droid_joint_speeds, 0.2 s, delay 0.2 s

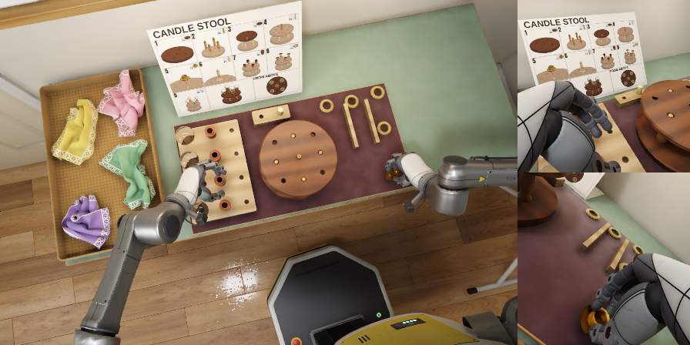R joints 55 75 -71 133 -143 69 -97, 474 -245 39, 0 1 -100, 100 0 0, 16, tips 16 33 134, 27 65 135, 7 66 135, -11 44 64. L joints 51 85 -64 102 -62 30 -171, 584 272 167, -11 -53 -84, -98 21 0, 40, tips 14 -23 134, 26 -79 135, 6 -79 135, -11 -43 71. Torso joints 679. Base. Camera 423 217 1087, 17 -6 -98, -30 -95 0

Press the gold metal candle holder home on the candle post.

[0.04, 0.04, 0.02, 0.01, 0.07, 0.00, -0.02, 0.99, 0.000, 0.000, 0.000, 0.000, 0.000, 0.000, 0.000, 0.000, 0.000, 0.000, 0.000, 0.000, 0.00, 0.00, 0.00, 0.00, 0.00, 0.00, 0.00, 0.62, 0.000, 0.000, 0.000, 0.000, 0.000, 0.000, 0.000, 0.000, 0.000, 0.000, 0.000, 0.000, 0.000, 0.000, 0.000, 0.00]
